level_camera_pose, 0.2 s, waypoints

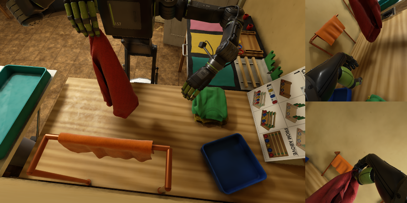R -171 284 415, 14 82 -55, 20 -57 -80, 0, tips 16 47 121, 21 59 126, 4 54 124, -12 51 121, -28 53 109. L 171 580 403, -11 99 -8, 81 13 56, 35, tips 15 -22 124, 21 -72 125, 4 -72 125, -13 -72 122, -28 -75 109. Base. Camera 812, 0 86 52, 100 0 0
R457571354514582445520443420000t500500500i500500500m500500500r500500500l500500500 L543645351489599492581513556035t500500500i500500500m500500500r500500500l500500500 B500500500

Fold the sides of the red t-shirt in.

Rt503519490i499481492m500494497l500501500 L543645351489599493581513557034t500499500i500501500m500501500 B501499499
